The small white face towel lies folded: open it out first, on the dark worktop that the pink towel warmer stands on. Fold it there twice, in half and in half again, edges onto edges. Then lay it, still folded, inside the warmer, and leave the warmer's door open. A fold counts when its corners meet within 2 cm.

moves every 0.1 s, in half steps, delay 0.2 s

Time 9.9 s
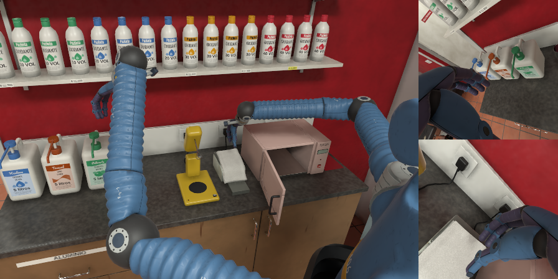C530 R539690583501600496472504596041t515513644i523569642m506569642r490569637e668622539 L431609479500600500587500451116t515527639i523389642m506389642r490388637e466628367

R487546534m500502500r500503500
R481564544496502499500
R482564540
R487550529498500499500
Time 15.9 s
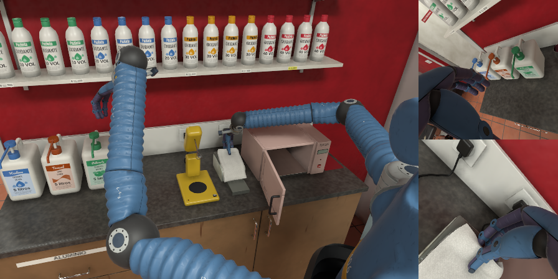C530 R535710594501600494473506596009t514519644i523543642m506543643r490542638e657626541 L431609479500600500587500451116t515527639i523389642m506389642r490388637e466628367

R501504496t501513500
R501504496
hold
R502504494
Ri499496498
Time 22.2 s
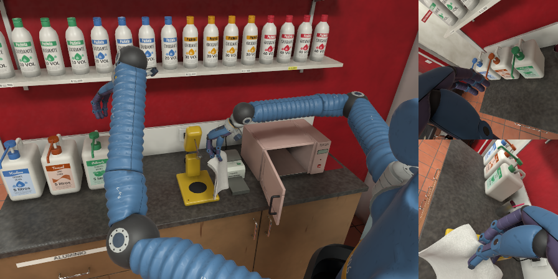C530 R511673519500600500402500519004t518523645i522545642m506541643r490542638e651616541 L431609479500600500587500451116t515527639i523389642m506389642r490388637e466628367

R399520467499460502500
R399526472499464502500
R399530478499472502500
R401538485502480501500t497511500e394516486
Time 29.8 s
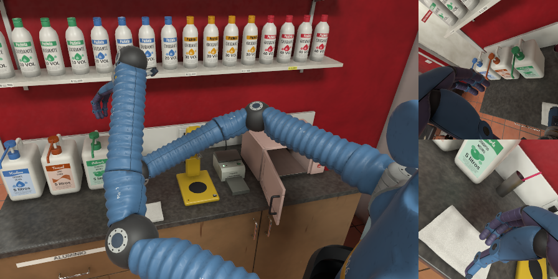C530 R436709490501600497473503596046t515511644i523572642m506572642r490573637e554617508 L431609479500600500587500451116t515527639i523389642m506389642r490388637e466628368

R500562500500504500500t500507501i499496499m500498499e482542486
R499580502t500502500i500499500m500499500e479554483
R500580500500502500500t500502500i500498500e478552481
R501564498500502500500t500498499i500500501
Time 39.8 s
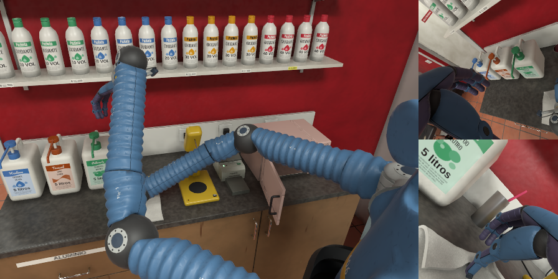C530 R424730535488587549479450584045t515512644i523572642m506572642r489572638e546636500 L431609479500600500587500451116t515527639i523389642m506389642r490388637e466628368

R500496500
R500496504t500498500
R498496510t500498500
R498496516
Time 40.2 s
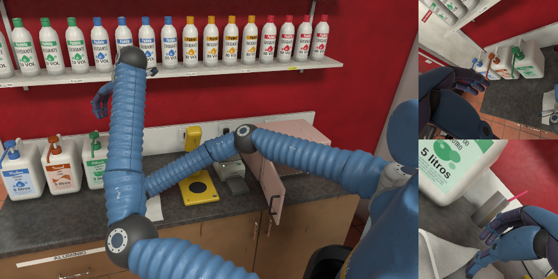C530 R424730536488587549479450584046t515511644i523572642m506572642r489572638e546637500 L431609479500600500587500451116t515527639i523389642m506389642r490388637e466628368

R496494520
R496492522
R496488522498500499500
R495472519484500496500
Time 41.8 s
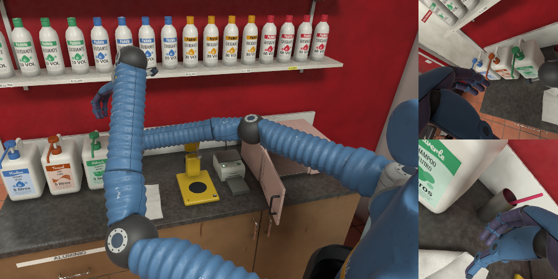C530 R423709541502600493476507597046t515511644i523572642m506572642r489572638e550629505 L431609479500600500587500451116t515527639i523389642m506389642r490388637e466628368

hold
R502502484t500503500i500497500m500497500r500497500
R504510467500498500500t500504501m500499500
R507524443500494500500t500501500i500498500m500499500r500499500e497512497
R510534425500492500500t500502500i500499499m500499500r500499500e501508498
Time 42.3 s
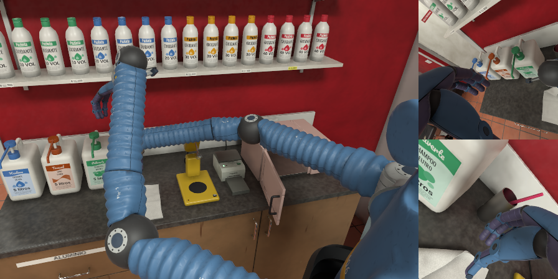C530 R423709540502600493476507597045t515511644i523571642m506571642r489572638e550629505 L431609479500600500587500451116t515527639i523389642m506389642r490388637e466628368

R510540409500490500500t500500499i500500499
R510542407500490500500i499500500
R507550421500492500500t500499500i500500501
R504554446
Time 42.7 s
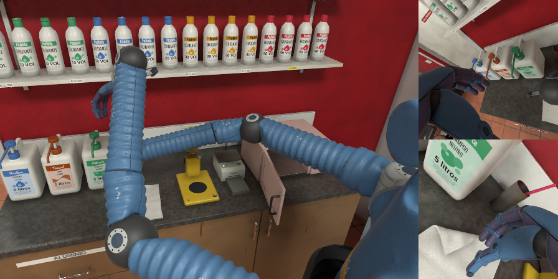C530 R425718524502600494470507595039t515515644i523569641m506569642r489569638e552630507 L431609479500600500587500451116t515527639i523389642m506389642r490388637e466628368

R497554475
R489544502500498500500e475534471
R476526523
R466506532
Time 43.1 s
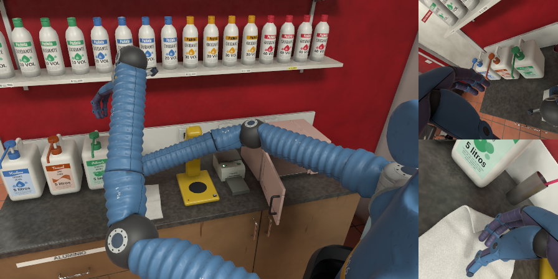C530 R425729515502600494467507594040t515513644i523569643m506569642r489569638e550636504 L431609479500600500587500451116t515527639i523389642m506389642r490388637e466628368

R462498537
R462496537
R462492537
R462484537
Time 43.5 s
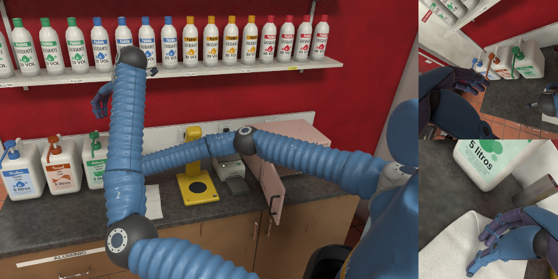C530 R417732522503600493466507594040t515513644i523569643m506569642r489569638e543641496 L431609479500600500587500451116t515527639i523389642m506389642r490388637e466628368

R468472537
R478456534
R501432535
R526418538502502501500e513460527
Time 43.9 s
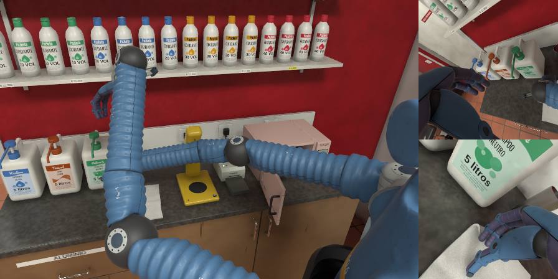C530 R409729531503600493466508594040t515513644i523569643m506569642r489569638e535643485 L431609479500600500587500451116t515527639i523389642m506389642r490388637e466628368

R552424544500508500500
R561442541500514500500
R553464534500514500500
R535478520500510500500
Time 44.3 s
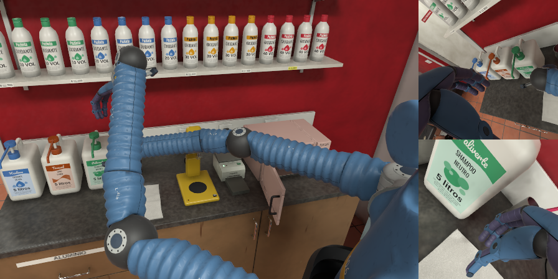C530 R415715539502600494470507595040t515513644i523569643m506569642r489569638e544633498 L431609479500600500587500451116t515527639i523389642m506389642r490388637e466628368

R519488505
L498498493
hold
hold
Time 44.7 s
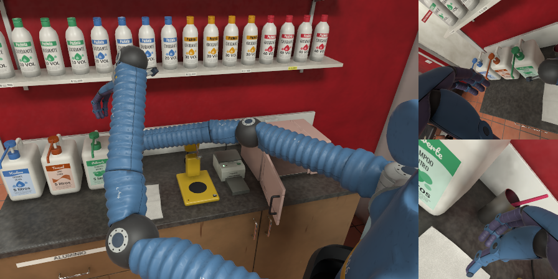C530 R421711544502600494476507597040t515513644i523569643m506569642r489569638e548631503 L431609479500600500587500451116t515527639i523389642m506389642r490388637e466628368

hold
R503496499
R501498498 L501496496
R501510498
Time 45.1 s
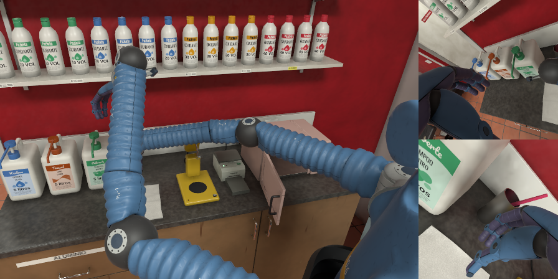C530 R422711544502600493476507597040t515513644i523569643m506569642r489569638e548631503 L431609479500600500587500451116t515527639i523389642m506389642r490388637e466628368

R503528499
R505558504500502500500 L501496496
R505578508e472556461
R506576507
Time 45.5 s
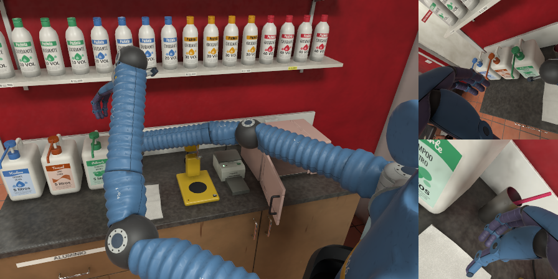C530 R422716544502600493476507597040t515513644i523569643m506569642r489569638e547635501 L431609479500600500587500451116t515527639i523389642m506389642r490388637e466628368

R503556503
R504538500
R503522497
R502510494
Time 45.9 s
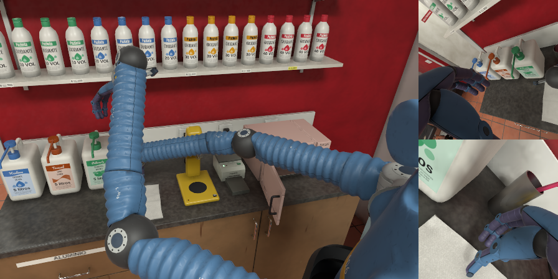C530 R422731546502600493477507597040t515513644i523569643m506569642r489569638e544643497 L431609479500600500587500451116t515527639i523389642m506389642r490388637e466628368

R502504494
hold
R503500497
Ri500501500
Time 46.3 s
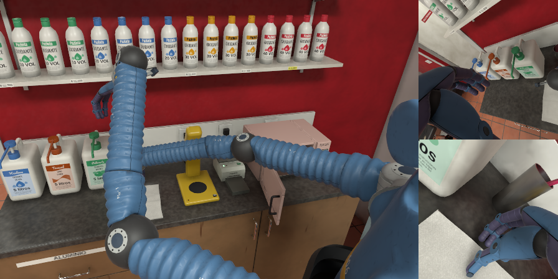C530 R422734546502600493477507597040t515513644i523568642m506569642r489569638e544644497 L431609479500600500587500451116t515527639i523389642m506389642r490388637e466628368

Rt500501500
Ri500501500
Rt500504500i500496500m500497500r500496500
R502500494t500505500i500495500m500495500r500495500
Rt500505500r500495500
Rt500505500i500495500m500495500r500495500
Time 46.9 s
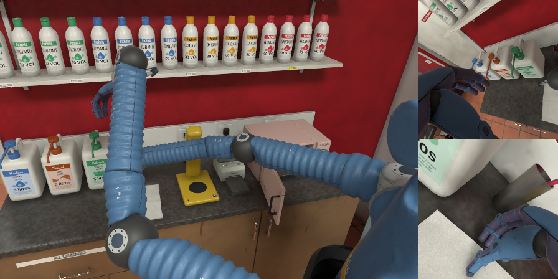C530 R422734546502600493476507597036t514515644i523566642m506566642r489566638e544645496 L431609479500600500587500451116t515527639i523389642m506389642r490388637e466628368

Rt501505500i500495500m500495500r500495500
Rt501505500i500495500m500495500r500495500
Rt501500500i500495500m500495500r500495500
Ri500495500m500495500r500495500
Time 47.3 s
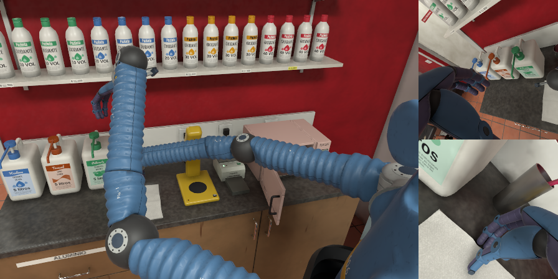C530 R422734546502600493476507597027t514518644i523559642m506560642r489560638e544645496 L431609479500600500587500451116t515527639i523389642m506389642r490388637e466628368

Ri500495500m500495500r500495500
Ri500495500m500495500r500495500 L500496496
Ri500495500m500495500r500495500
Ri500495500m500495500r500494500
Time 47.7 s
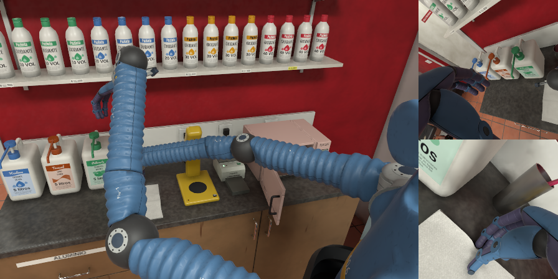C530 R422734546502600493476507597022t515517644i523553642m506554642r489554638e544645496 L431609479500600500587500451116t515527639i523389642m506389642r490388637e466628368

Ri500495500m500495500r500494500
Ri500495500m500495500r500494500
Ri500495500m500495500r500494500
Ri500494500m500495500r500495500
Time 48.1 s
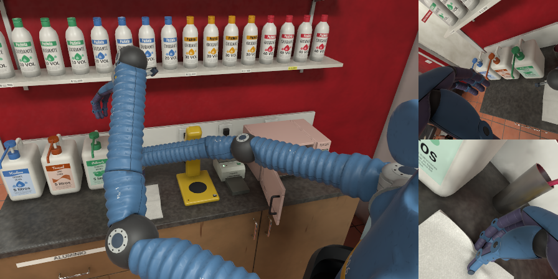C530 R422734546502600493476507597016t514517644i523547642m506548642r489547638e544645496 L431609479500600500587500451116t515527639i523389642m506389642r490388637e466628368

Rm500495500
Rt500505500i499498499m500499499
Rt501510501i499497498m500499499
Rt501514500i498496497m500498498
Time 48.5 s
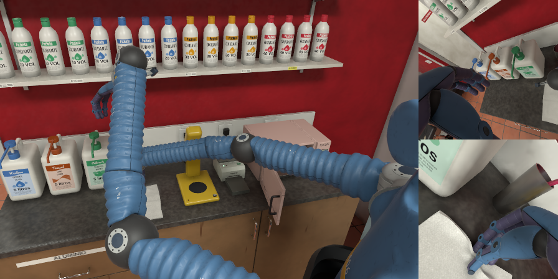C530 R422734546502600493476507597010t514517644i523542642m506543642r489542638e544645496 L431609479500600500587500451116t515527639i523389642m506389642r490388637e466628368

Rt501513501
R505500498
R504500495t501511500i499495498m500498499
R504500495
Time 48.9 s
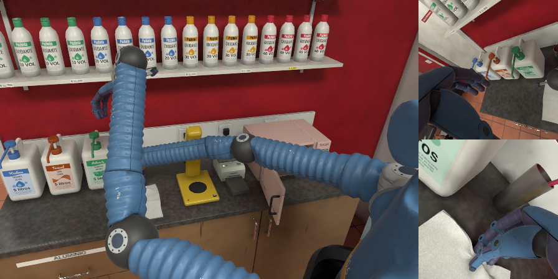C530 R422734546502600493476507597004t514522645i522541641m506542641r489542638e544645496 L431609479500600500587500451116t515527639i523389642m506389642r490388637e466628368

R505500493
R505500493i499495498m499497499
R505500491t501510500
Rm499496499
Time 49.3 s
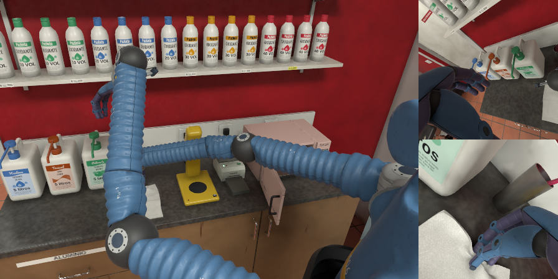C530 R422734545502600493477507597003t515524644i523541641m506542641r489542638e544644497 L431609479500600500587500451116t515527639i523389642m506389642r490388637e466628368

R504500491t500510500
R504500491
R504500491
R504500491
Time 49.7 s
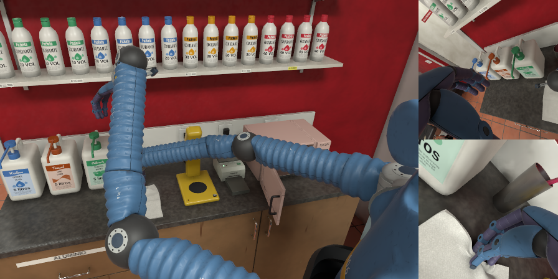C530 R422734545502600493477507597001t515525644i523541642m505541641r489542638e545644498 L431609479500600500587500451116t515527639i523389642m506389642r490388637e466628368

R504500491
R504500491
R504500491
R504500491
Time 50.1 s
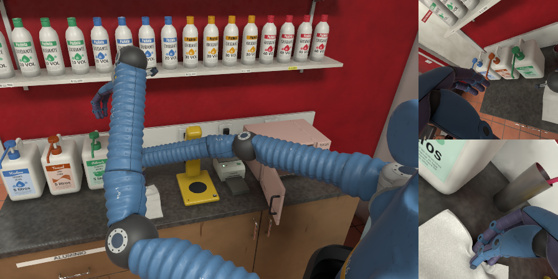C530 R423734544502600493477507597001t515525644i523541642m505541641r489542638e545644498 L431609479500600500587500451116t515527639i523389642m506389642r490388637e466628368

hold
R505500493
hold
hold
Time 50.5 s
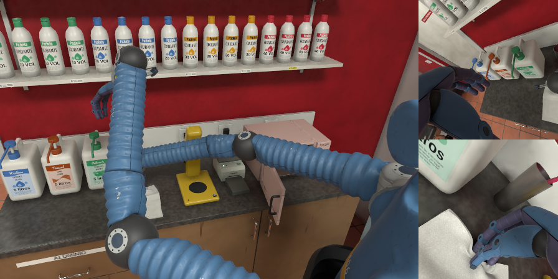C530 R423734543502600493476507597001t515525644i523541642m505541641r489542638e546643499 L431609479500600500587500451116t515527639i523389642m506389642r490388637e466628368

hold
R504494491504502501500
R506486485510502502500
R508472475516500502500
R509462467522498504500
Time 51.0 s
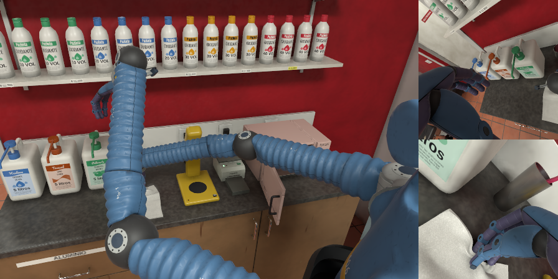C530 R423733542501600495477505597001t515525644i523541642m505541641r489542638e547642500 L431609479500600500587500451116t515527639i523389642m506389642r490388637e466628368

R512458453528500506500e505464510
R515462439533500509500e500460504
R516468427536500507500
R518476421536500507500
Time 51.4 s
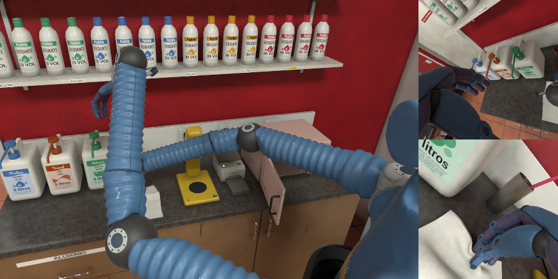C530 R425727536497599512477487597001t515525644i523541642m505541642r489542638e550633505 L431609479500600500587500451116t515527639i523389642m506389642r490388637e466628368

R519488417528500505500t501510500
R517494417520500504500e476496478
R518500421516502502500
R518506426513502501500
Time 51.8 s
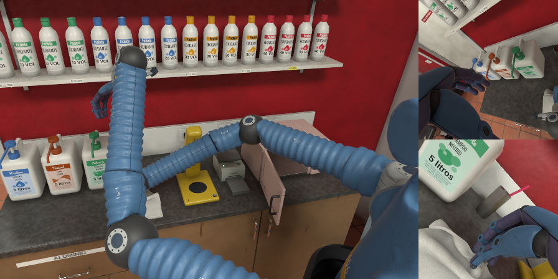C530 R428723521491594534478465591001t515526644i524542642m505541642r489542638e549628504 L431609479500600500587500451116t515527639i523389642m506389642r490388637e466628368

R517510434506500500500
R514512443
R510510459
R506506472e483508483
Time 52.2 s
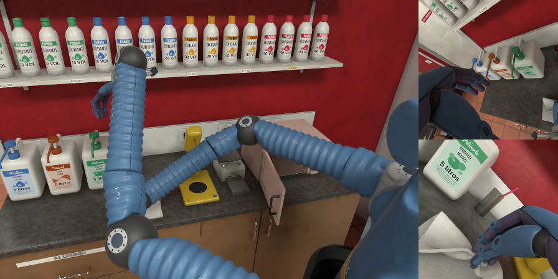C530 R432725507490591541479458588001t515526644i524542642m505541642r489542638e546629501 L431609479500600500587500451116t515527639i523389642m506389642r490388637e466628368

R503502486e486506486
Re489506489 L501496496
R503500497
hold
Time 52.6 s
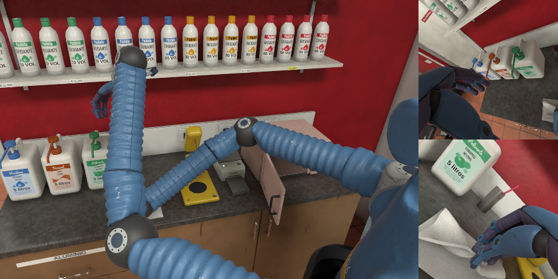C530 R432726503490591541479458588001t515526644i524542642m505541642r489542638e545629500 L431609479500600500587500451116t515527639i523389642m506389642r490388637e466628368

hold
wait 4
R503498499t501508500i498497498m501500499r500503500
R503500499t500499501i500510501m501512501r500514501
R501500498t500489500i501521500m501526501r500528502
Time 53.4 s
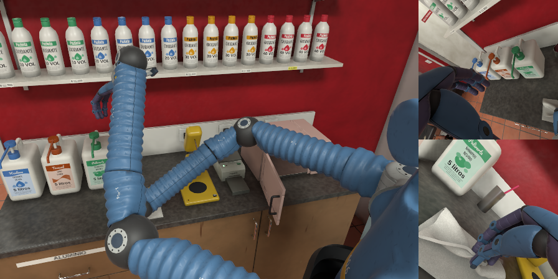C530 R433727502490591541479458588001t515526644i524542642m505541642r489542638e545629500 L431609479500600500587500451116t515527639i523389642m506389642r490388637e466628368

R501502496t500485499i500526500m500521500r500522500
R501502496t500487499i500521499m499515499r500511498
R501502496i499510500m499508500r500506498
R500498494498500499500m500506500
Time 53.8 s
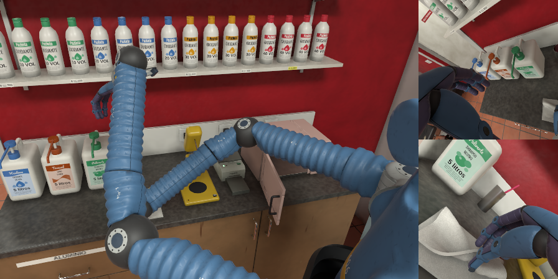C530 R433728503490591541479458588034t515516644i524565642m506564642r489567639e545630500 L431609479500600500587500451116t515527639i523389642m506389642r490388637e466628368

R502492488493500497500t500499500
R504482484486500497500
R505474483480500496500
R506470485478498496500
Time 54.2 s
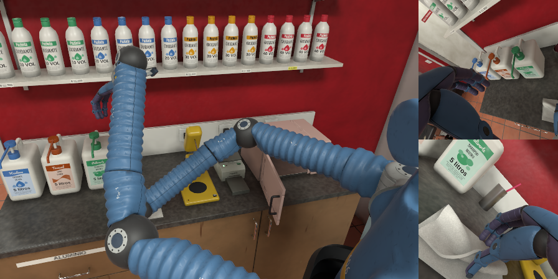C530 R433728501492592537478462590044t515512644i523571642m506571642r489571637e546629501 L431609479500600500587500451116t515527639i523389642m506389642r490388637e466628368

R508468486477494493500
R512466492478484491500
R511464498480474492500
R514464503480468492500e541478538
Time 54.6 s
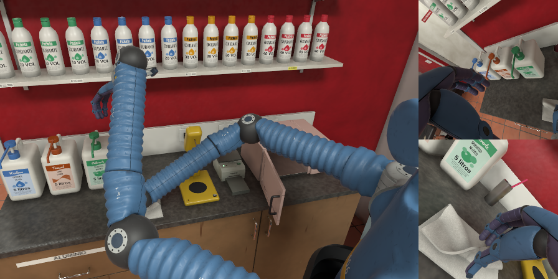C530 R435723498495597522474477594044t515512644i523571642m506571642r489571637e551626506 L431609479500600500587500451116t515527639i523389642m506389642r490388637e466628368

R515466506480468492500e544482536
R515472510483466493500e543488534 Le501500503
R513476511489464496500e540490530
R513486510493462497500e536500525
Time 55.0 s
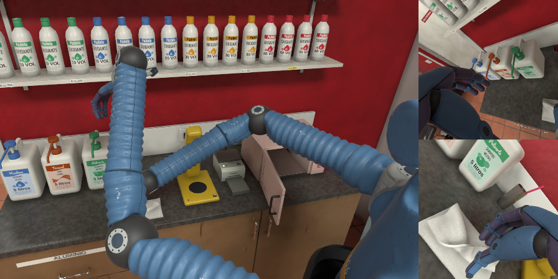C530 R438717498498600507453492588044t515512644i523571642m506571642r489571637e561620514 L431609479500600500587500451116t515527639i523389642m506389642r490388637e466628368

R509484510496462499500e532496523
R512494509498462499500e529508520
R511484511500462500500e531498521
R513494510498462499500e528504517
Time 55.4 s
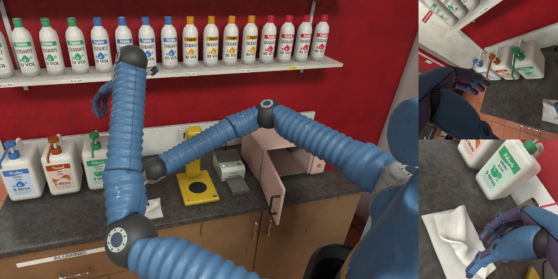C530 R440715500499600503430497572044t515512644i523571642m506571642r489571637e569618520 L431609479500600500587500451116t515527639i523389642m506389642r490388637e466627367

R512488513498462499500
R513496511498462499500
R512490513500462500500
R510488513500462500500
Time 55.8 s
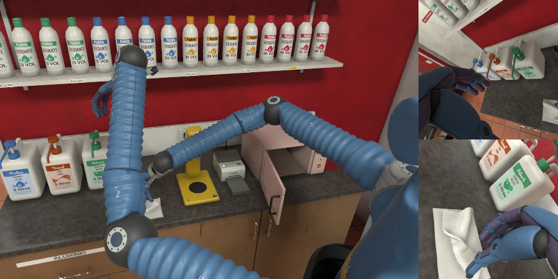C530 R442714503499600502413498550044t515512644i523571642m506571642r489571637e576618525 L431610479500600500587500451116t515527639i523389642m506389642r490388637e466628367

R512494513498460499500e518500509
R513492511498460499500e512500507
R512490513498462499500e512506507
R512490513498462499500e512512507
